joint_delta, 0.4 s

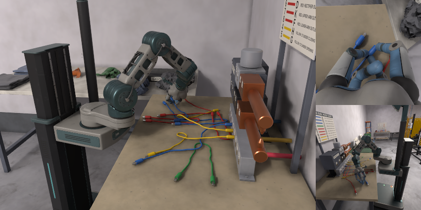R joints 14 -68 36 105 -42 21 37, 299 425 25, -40 50 -77, 77 64 0, 3, tips 0 -13 159, 40 0 158, 0 10 156, 23 0 98. Torso joints 555. Base. Camera 758 -962 601, -35 86 -38, 93 36 -2

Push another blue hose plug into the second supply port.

R500500500500500500500497t500516491i489500502m500483489r500500501 B500500500
